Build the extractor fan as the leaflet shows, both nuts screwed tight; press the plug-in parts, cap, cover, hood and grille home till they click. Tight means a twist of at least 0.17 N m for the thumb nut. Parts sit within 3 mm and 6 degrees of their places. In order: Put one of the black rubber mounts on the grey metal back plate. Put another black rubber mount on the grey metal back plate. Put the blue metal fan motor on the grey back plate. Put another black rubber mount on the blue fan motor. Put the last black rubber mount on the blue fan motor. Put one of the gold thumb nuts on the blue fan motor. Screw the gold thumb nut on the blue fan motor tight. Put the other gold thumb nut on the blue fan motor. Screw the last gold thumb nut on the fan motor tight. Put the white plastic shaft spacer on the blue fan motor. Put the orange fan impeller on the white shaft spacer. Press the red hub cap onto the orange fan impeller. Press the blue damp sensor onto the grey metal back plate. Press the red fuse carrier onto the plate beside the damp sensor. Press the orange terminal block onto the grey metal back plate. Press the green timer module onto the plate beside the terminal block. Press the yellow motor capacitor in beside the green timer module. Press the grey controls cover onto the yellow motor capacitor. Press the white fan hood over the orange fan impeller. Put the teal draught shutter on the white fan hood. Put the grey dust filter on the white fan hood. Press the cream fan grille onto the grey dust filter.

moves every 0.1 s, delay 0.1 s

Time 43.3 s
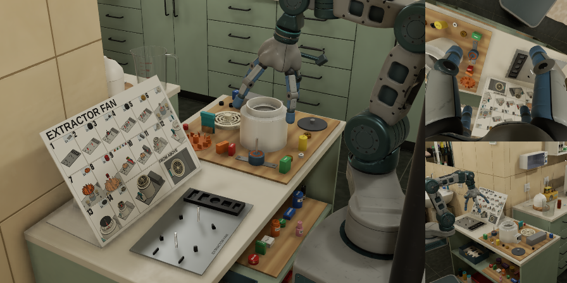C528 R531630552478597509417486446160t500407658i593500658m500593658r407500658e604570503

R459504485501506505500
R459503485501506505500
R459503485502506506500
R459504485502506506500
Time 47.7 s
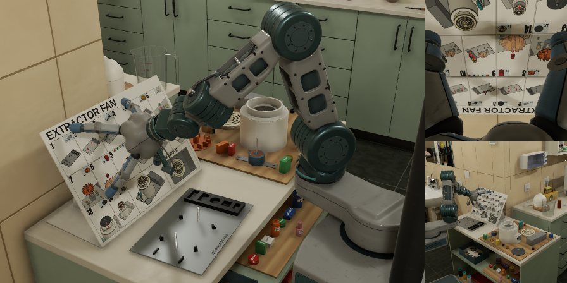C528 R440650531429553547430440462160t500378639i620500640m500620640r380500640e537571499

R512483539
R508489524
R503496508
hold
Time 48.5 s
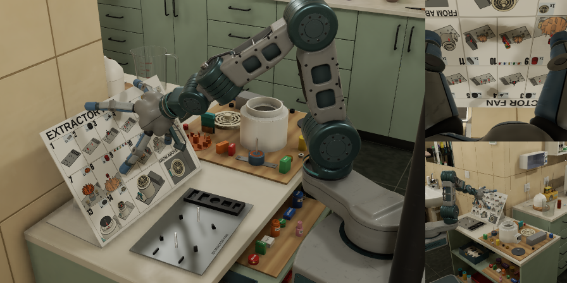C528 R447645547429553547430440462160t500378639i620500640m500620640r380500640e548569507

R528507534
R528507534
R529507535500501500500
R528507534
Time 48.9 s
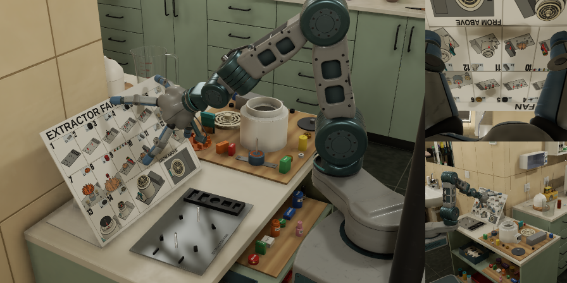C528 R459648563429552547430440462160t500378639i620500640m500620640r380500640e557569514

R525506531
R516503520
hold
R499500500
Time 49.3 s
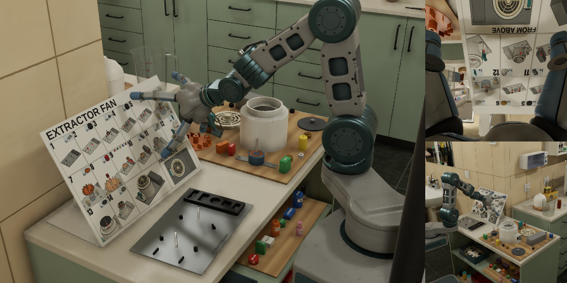C528 R468650573430552548430440462160t500378639i620500640m500620640r380500640e562569518

hold
R502500499499500499500
R508501487496500494500
R515502474493500489500
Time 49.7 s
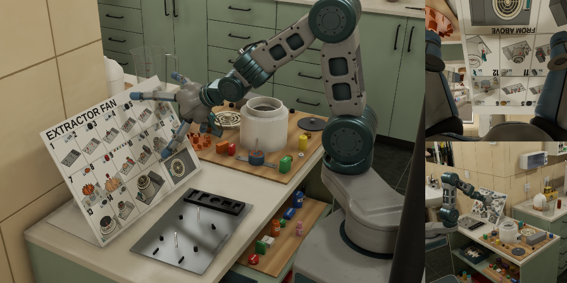C528 R468650572430554547429441463160t500378639i620500640m500620640r380500640e563569518

R517503468491499486500
R517504467491499486500
R517505467491500486500
R518505467491500485500e511500497
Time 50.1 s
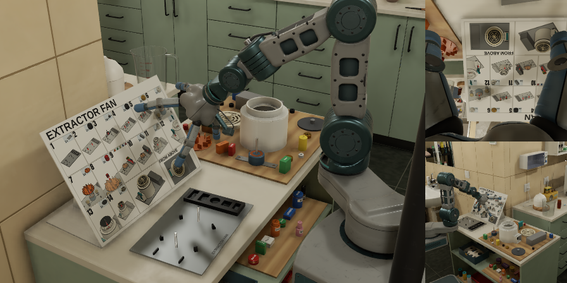C528 R476652559442572539419451469160t500378639i620500640m500620640r380500640e570567514

R517505467490499485500
R517506469490499485500
R512508472491499486500
R507510476492499487500
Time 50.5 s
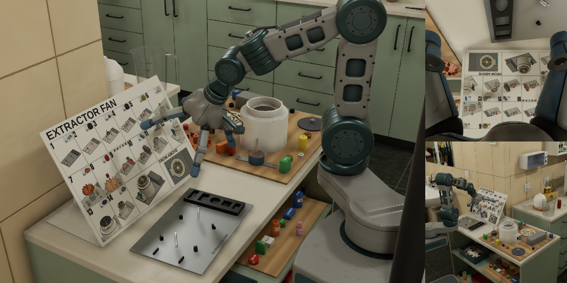C528 R483655545458587528410465474160t500378639i620500640m500620640r380500640e574567512

R505511479492500488500
R504511478492500488500
R505511478492499488500
R505512479492499488500
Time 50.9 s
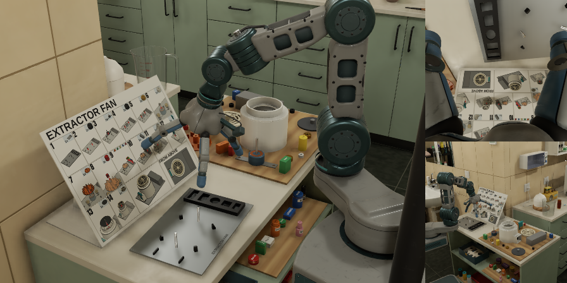C528 R486660535474595517405479477160t500378639i620500640m500620640r380500640e568568512

R505512479492500488500
R504511479492499488500
R504511479492499488500
R505510480492500489500
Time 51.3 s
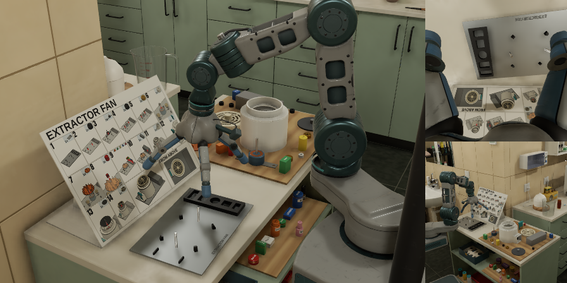C528 R489665526492599506403493477160t500378639i620500640m500620640r380500640e559568512

R503507488495500493500
R501502496
hold
hold
R509491512
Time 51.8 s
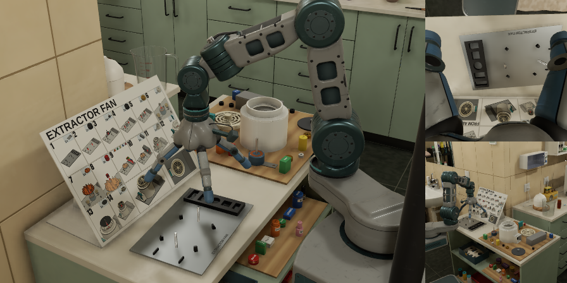C528 R490667521500600500403500477160t500378639i620500640m500620640r380500640e553569512

R518482525
R523479531
R521479531
R520479530
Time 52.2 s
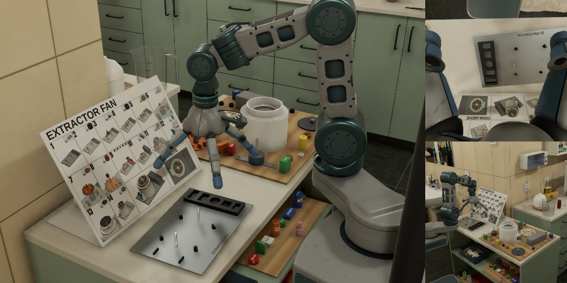C528 R496661530500600500403500477160t500378639i620500640m500620640r380500640e561568514

R521478529
R521479529
R520481530
R521487533
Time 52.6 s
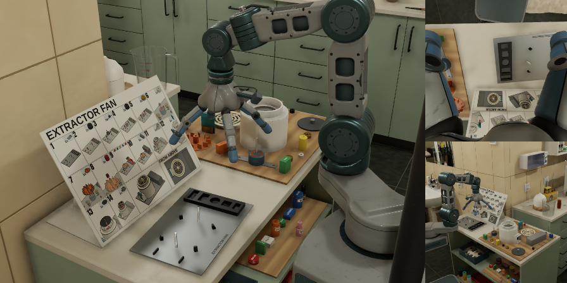C528 R505652542500600499403499477160t500378639i620500640m500620640r380500640e569568515

R521494535
R521497536
R521497536501500500500
R522497536
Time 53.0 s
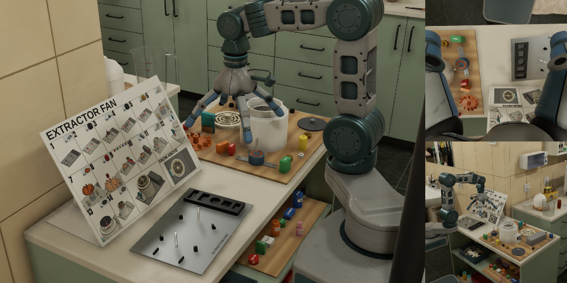C528 R514648557500600499403500477160t500378639i620500640m500620640r380500640e573568518

R521497537
R520498537
R520498537
R521498537
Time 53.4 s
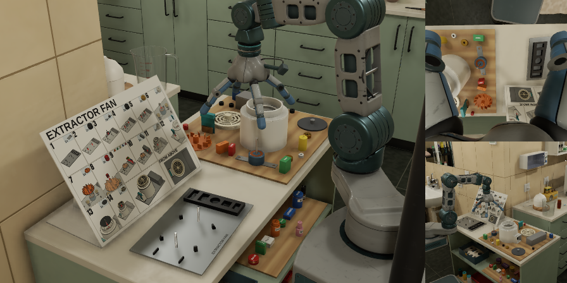C528 R523646573500600499403500477160t500378639i620500640m500620640r380500640e574569523

R520498536
R520497536
R519497534
R513499521
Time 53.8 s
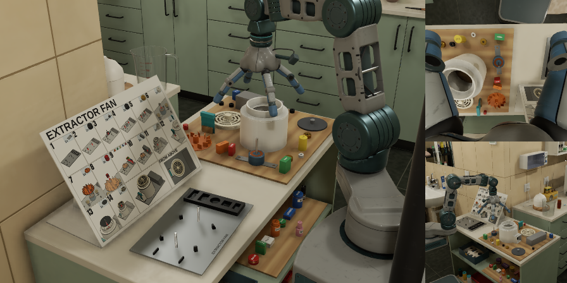C528 R532645589500600500403500477160t500378639i620500640m500620640r380500640e574571531

hold
hold
hold
hold
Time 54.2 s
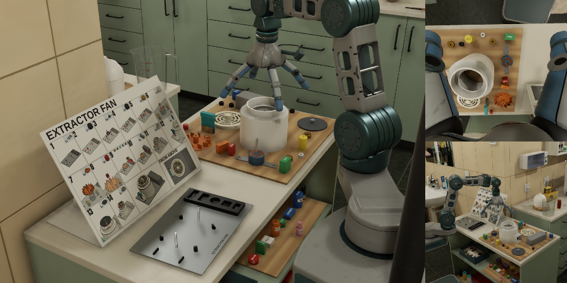C528 R535645594500600500403500477160t500378639i620500640m500620640r380500640e574572534

hold
hold
R499499500
hold
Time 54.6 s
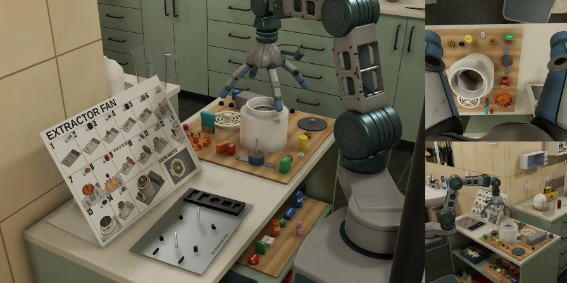C528 R535645594500600500403500477160t500378639i620500640m500620640r380500640e574572534

hold
hold
B500500498
B500500493
B499500486
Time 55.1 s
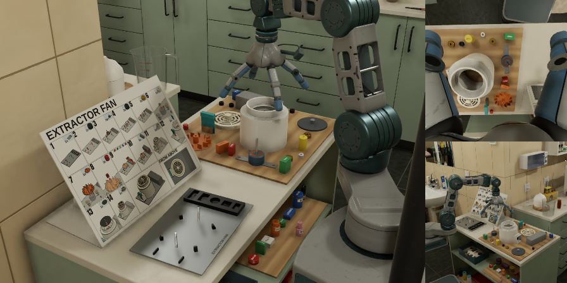C528 R536645594500600500403500477160t500378639i620500640m500620640r380500640e574572534

B499500478
R501500500 B499500470
B498500463
R501500500 B498500458
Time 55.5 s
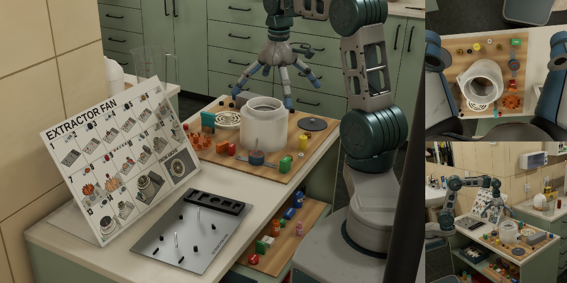C528 R546645598500600500401500485160t500378639i620500640m500620640r380500640e579572535

B498500452
R501500501 B497500446
B497500440
B497500436
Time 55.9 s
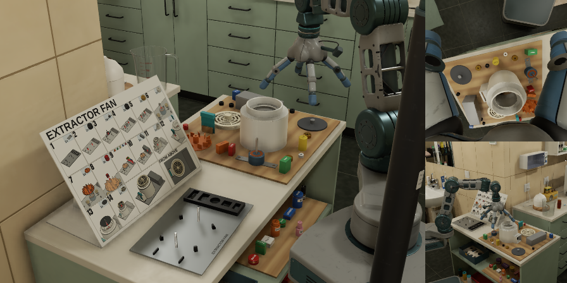C528 R569645604500600500400500500160t500378639i620500640m500620640r380500640e590572536

B497500431
B496500428
B496500424
B496500421
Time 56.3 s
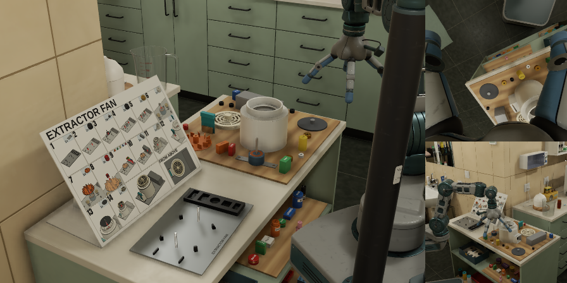C528 R601645606500600500402500522160t500378639i620500640m500620640r380500640e607572535

R500500500 B496500419
B496500418
B496500418
B496500417
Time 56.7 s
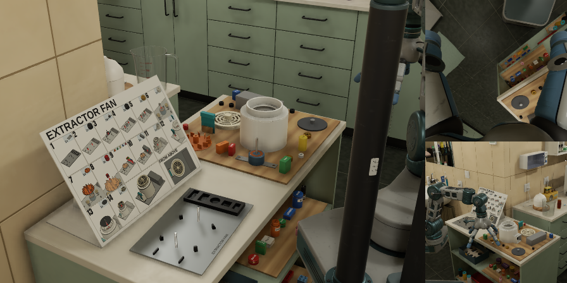C528 R637645599500600500411500545160t500378639i620500640m500620640r380500640e625572529

B496500418
B496500419
B496500422
B496500425
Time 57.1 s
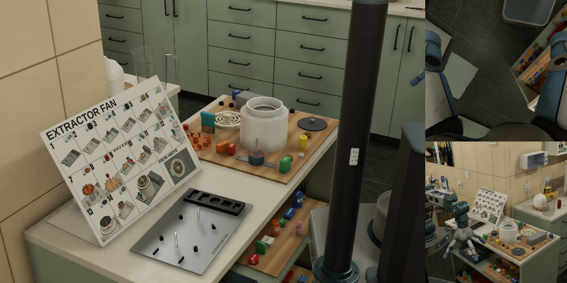C528 R671645584500600500425500566160t500378639i620500640m500620640r380500640e642572519

B496500428
B497500431
B497500436
B497500442
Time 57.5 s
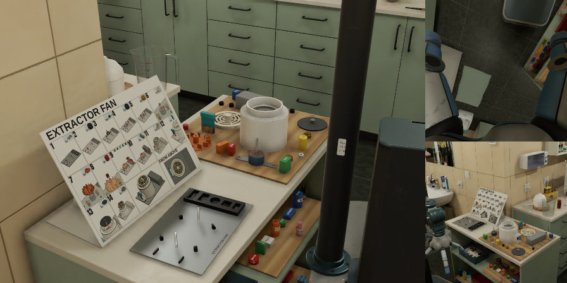C528 R697645564500600500441500581160t500378639i620500640m500620640r380500640e655572506

R499500500 B497500448
B498500453
B498500459
B498500466
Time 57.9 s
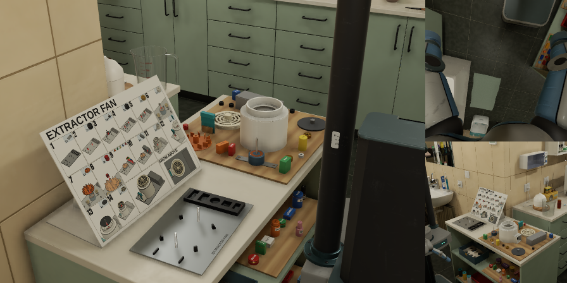C528 R712645546500600500454500589160t500378639i620500640m500620640r380500640e662572495

B498500474
R499500501 B499500481
B500500488
hold
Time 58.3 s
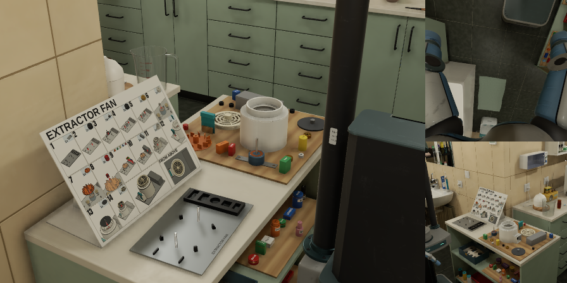C528 R718645537500600500461500592160t500378639i620500640m500620640r380500640e665572489

B504500500
B514500501
B526500501
R501501502 B536500502
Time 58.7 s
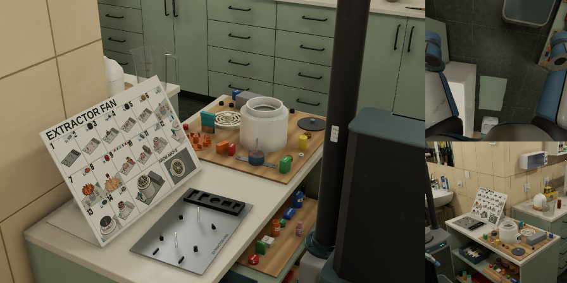C528 R721645539500600501462500592160t500378639i620500640m500620640r380500640e666571491

B544500502
B551500502
B558500501
B562500501
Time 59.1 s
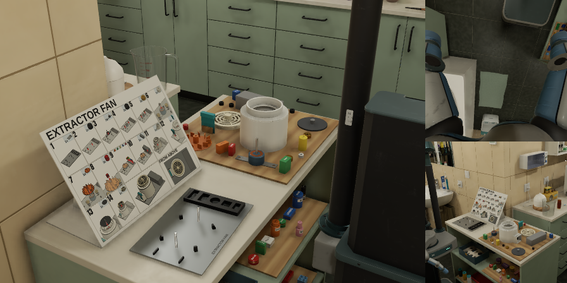C528 R731645558500600500462500592160t500378639i620500640m500620640r380500640e676571507

B564500501
B565500501
B563500500
B559500500
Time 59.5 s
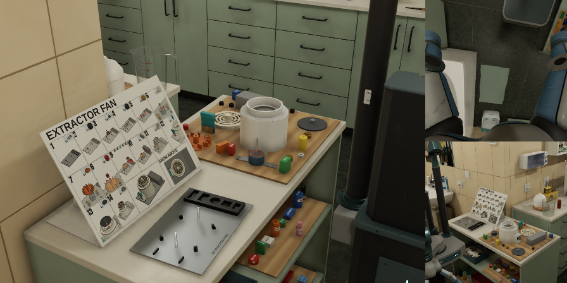C528 R746645582500600500462500592160t500378639i620500640m500620640r380500640e691572531

B554500500
B547500500
B538500500
B528500500
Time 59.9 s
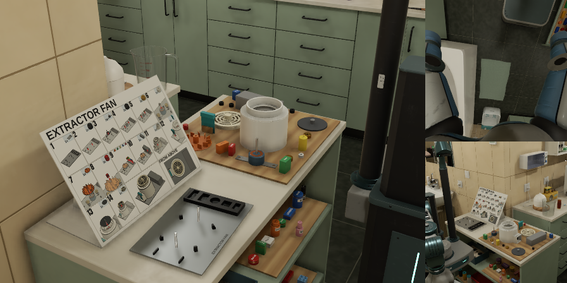C528 R758645602500600500462500592160t500378639i620500640m500620640r380500640e704572552

B518500500
hold
B501500503
B500500508
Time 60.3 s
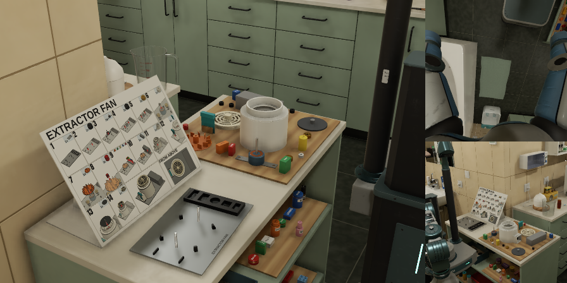C528 R761645608500600500461500592160t500378639i620500640m500620640r380500640e708572560

B502500516
B502500523
R499500501 B503500530
B504500536
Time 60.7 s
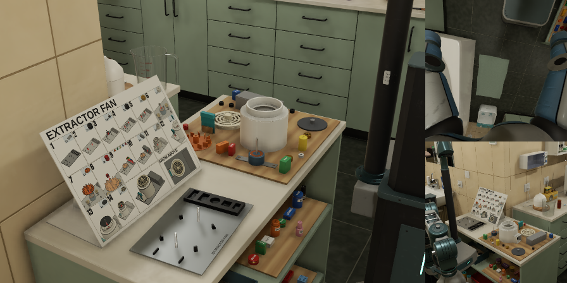C528 R757645615500600500456500590160t500378639i620500640m500620640r380500640e707572563

B504500542
R500500501 B504501547
B505501552
B506501557
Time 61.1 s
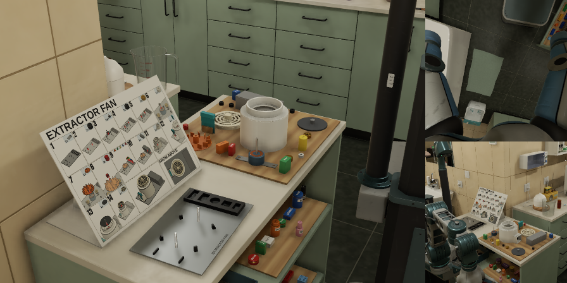C528 R744645631500600500444500583160t500378639i620500640m500620640r380500640e702572572

R499500501 B507501562
R499500500500499500500 B507501566
B507501570
R500500500 B508501574
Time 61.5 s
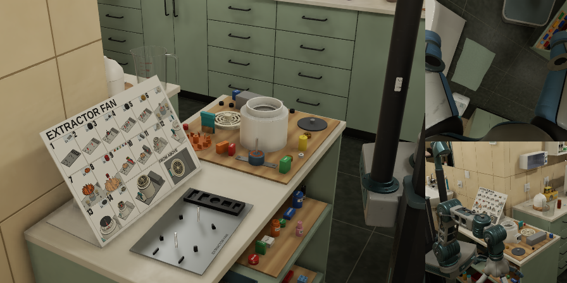C528 R723645652500600500429500570160t500378639i620500640m500620640r380500640e693572586

B508501576
B508501578
B508501580
B509501582
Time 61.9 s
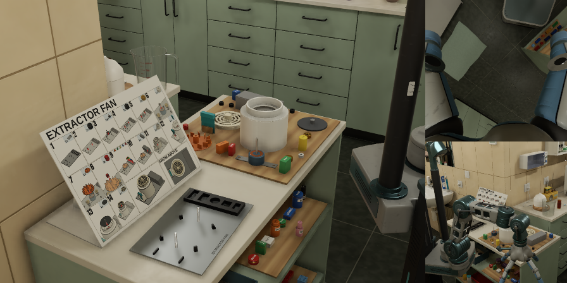C528 R691645671500600500414500551160t500378639i620500640m500620640r380500640e679572599

R499500500 B509501582
B508501582
B508501582
B508501582
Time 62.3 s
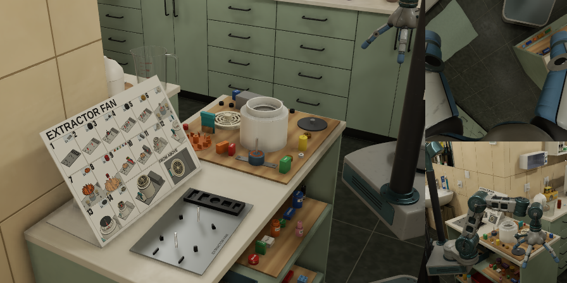C528 R654645682500600500404500527160t500378639i620500640m500620640r380500640e660572610

B508501580
B508501577
B508501574
B507501572
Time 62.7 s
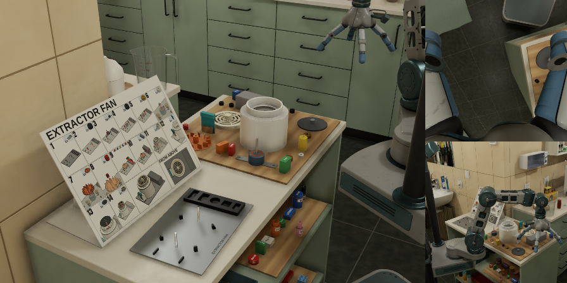C528 R616645684500600500400500503160t500378639i620500640m500620640r380500640e640572615

B507501569
B507501565
B506501560
R501500500 B505501555
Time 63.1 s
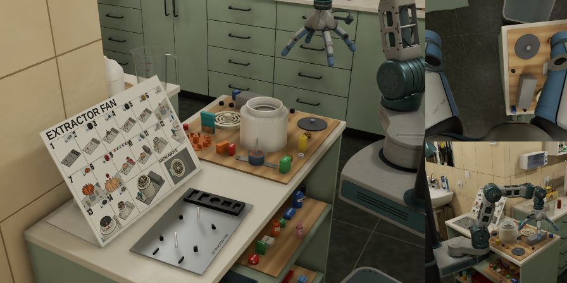C528 R585645678500600500402500482160t500378639i620500640m500620640r380500640e622572615

B505501550
B505501545
R500500501 B504501539
B503501533
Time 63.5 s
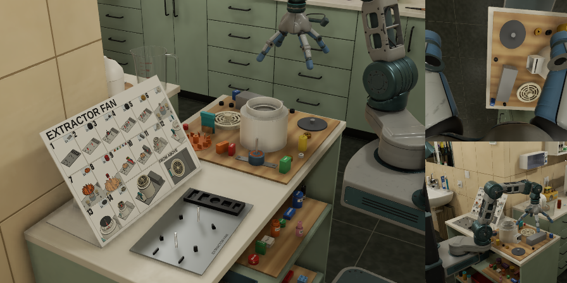C528 R564645669500600500405500467160t500378639i620500640m500620640r380500640e609572613

B502501527
B502501520
R501500500 B501501514
R501500501500501500500 B500501507
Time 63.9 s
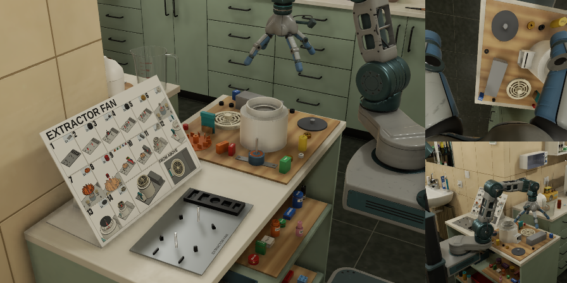C528 R553645664500600500408500460160t500378639i620500640m500620640r380500640e602572611

B504501503
B515501501
B525501498
B526500492
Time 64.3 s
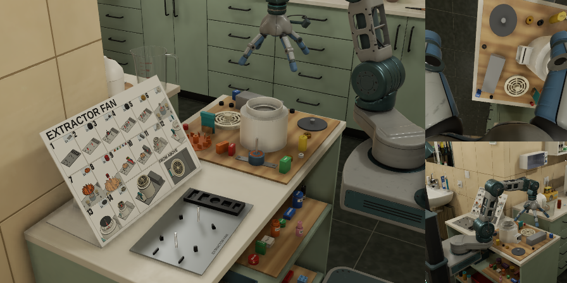C528 R547645664500600500409500459160t500378639i620500640m500620640r380500640e598572612

B515500490
hold
hold
hold
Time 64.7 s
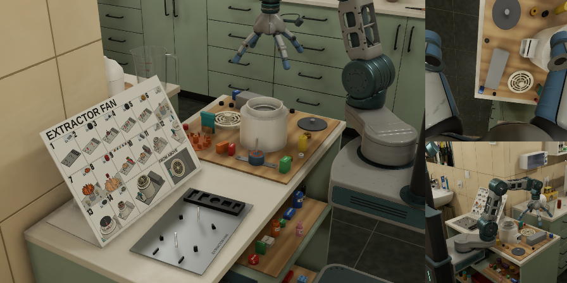C528 R545645669500600500408500461160t500378639i620500640m500620640r380500640e593572616

hold
hold
hold
hold
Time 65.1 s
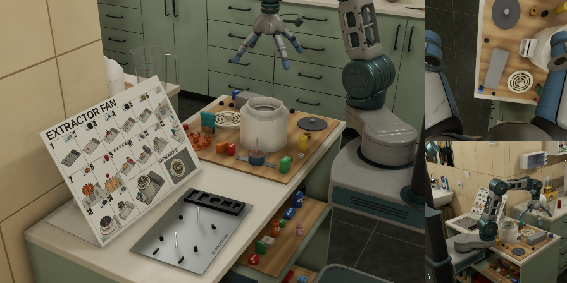C528 R545645669500600500408500461160t500378639i620500640m500620640r380500640e593572616

hold
hold
hold
Rt500505504i502500499m500496503r498500499
Rt500515511m500487510
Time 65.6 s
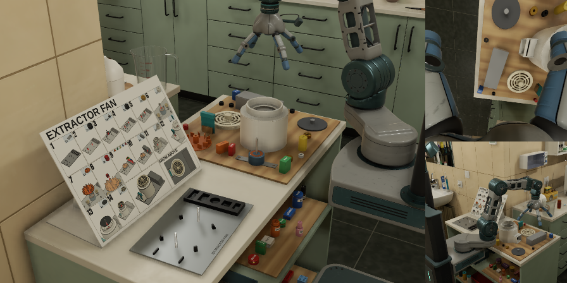C528 R544645669500600500408500460160t500378639i621500640m500620640r379500640e593572616

Rt500523515i503500499m500478515r500500501
Rt500522513m500477514r500500501
Rt500514508r498500499
hold
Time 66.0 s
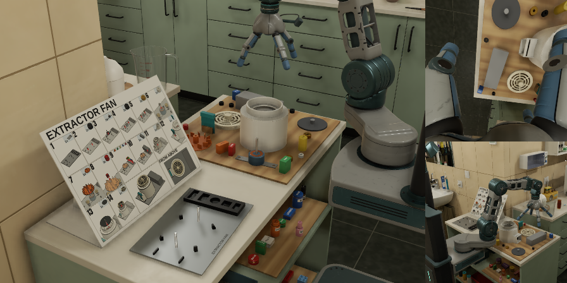C528 R544645669500600500408500460160t500403655i624500638m500599655r378500640e593572616

hold
hold
R508508500500496500500t500509500m500491501
R515517500500492500500t500512500m500487500
R519521501500490500500t500511500m500488500
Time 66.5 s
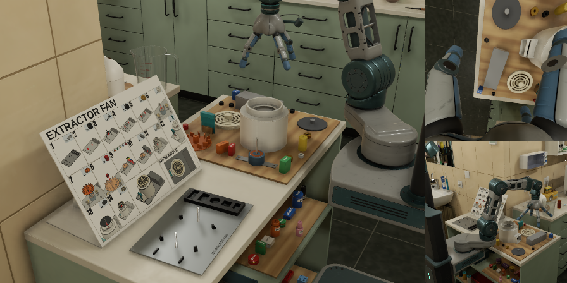C528 R545646669500600500409500458160t500409658i624500638m500592658r376500638e594571616

R518520501500490500500t500511499m500489499
R518520500500491500500t500511500m500489500
R519521500500491500500t500511500m500488500
R519521501500490500500t500512500m500488500
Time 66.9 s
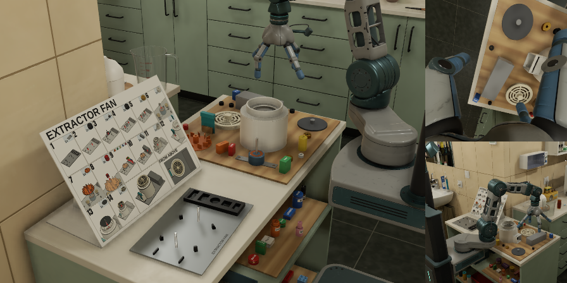C528 R553655669500600500416500446132t500425658i624500638m500576657r376500638e598571616

R518520501500490500500t500511500m500488500
R518520500500491500500t500511500m500488500
R518521500500491500500t500512500m500488500
R518521501500491500500t500512500m500488500
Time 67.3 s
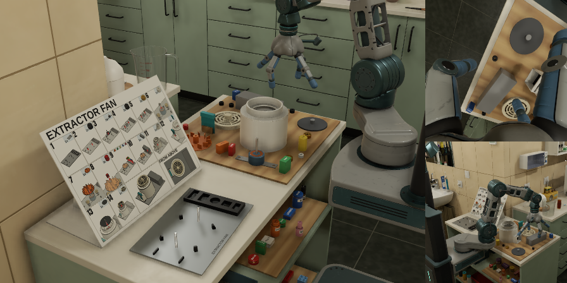C528 R561664669500600500425500434104t500439658i624500638m500562658r376500638e602571617

R517519501500491500500t500512499m500488500
R511511501t500512487m500488493
Rt500512479m500488484
Rt500512474m500488475
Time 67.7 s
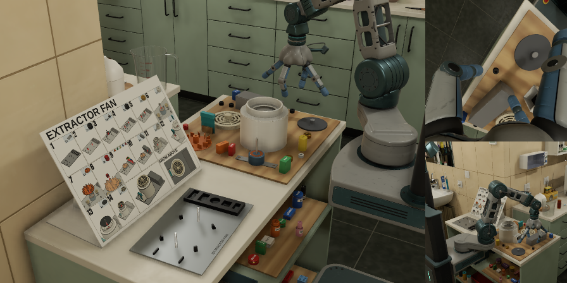C528 R568672670500600500433499426073t500455654i624500638m500547656r376500638e605572618

Rt500511482m500488476
Rt500511490m500489484
Rt500509497m500489493
hold
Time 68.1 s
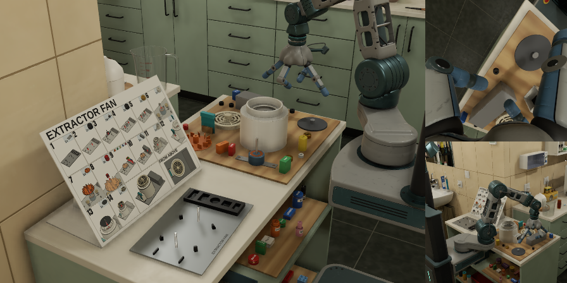C528 R568672670500600500433500426042t500471628i624500638m500532630r376500638e605572618

Rt500505498i499500501m500497496r501500501
R500500500500499500500t500501500i500500499m500499499r501500500
Ri500500499m500498500r500500499
Rt500497505i499500501m500500505r501500501
